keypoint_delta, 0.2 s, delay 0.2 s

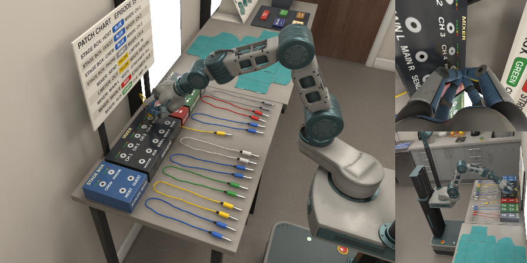R -146 806 971, -63 74 25, -24 -48 84, 3, tips 0 -8 158, 13 0 158, 0 14 158, -9 0 158. Base. Camera 1758, 1 68 73, 100 -2 0

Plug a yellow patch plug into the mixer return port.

R497510502501500503503504495t500517489i474500483m500474484r528500481 B500500500
